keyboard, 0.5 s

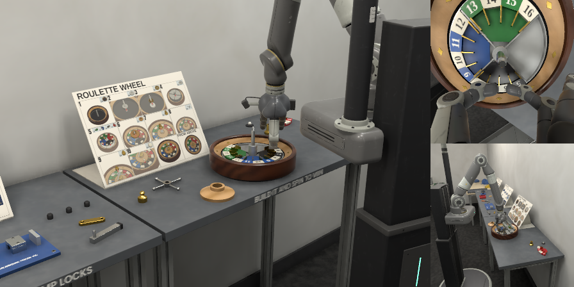R 185 628 1691, 0 100 5, 7 -5 100, 13, tips 0 -20 158, 30 125 157, 0 17 160, -30 125 157. Base. Camera 701, 0 35 94, 100 0 0

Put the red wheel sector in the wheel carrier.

> d19 r15 w110 e9 x1 thumb 0 1 0
